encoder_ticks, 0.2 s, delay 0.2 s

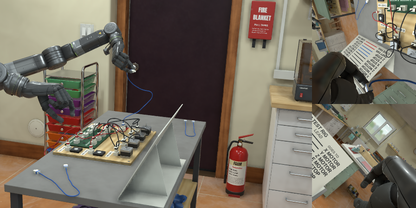R joints 143 69 -120 100 76 -37 25, 596 -354 1150, 55 0 -84, 81 25 53, 10, tips 15 29 124, 15 65 125, 6 43 74, -10 40 66, -21 39 59. L joints 114 39 -73 33 -61 89 47, 671 353 1175, 80 -15 -58, 36 90 26, 3, tips 16 -34 124, 16 -59 126, 7 -44 68, -10 -41 60, -21 -40 55. Torso joints 229. Base. Camera 961 -1482 1498, -9 96 -25, 99 11 5
3673,2829,680,3191,2917,1627,2332,10,15,29,124,15,65,125,6,43,74,-10,40,66,-21,39,59,3347,2490,1215,2424,1349,3064,2577,3,16,-34,124,16,-59,126,7,-44,68,-10,-41,60,-21,-40,55,229,0,0,2048

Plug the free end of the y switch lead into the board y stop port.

3672,2829,680,3191,2917,1627,2332,10,15,29,124,15,66,125,6,43,74,-10,40,66,-21,39,59,3408,2545,1138,2617,1210,3162,2358,0,17,-45,121,18,-47,123,7,-44,64,-10,-42,57,-22,-42,52,229,0,0,2048
